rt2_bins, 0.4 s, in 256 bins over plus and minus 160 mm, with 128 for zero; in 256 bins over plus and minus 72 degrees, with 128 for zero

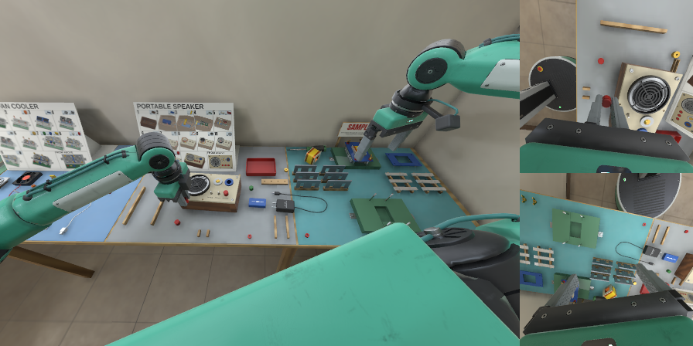R 355 -455 297, 0 0 -100, 0 100 0, 110. L 499 97 135, 1 0 -100, 91 -42 1, 17. Base. Head -20 49. Camera 127 -28 615, 62 -23 -75, -34 -94 0

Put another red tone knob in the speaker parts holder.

0 128 128 128 128 128 128 0 122 153 94 128 128 128 237 128 128 128 128 128
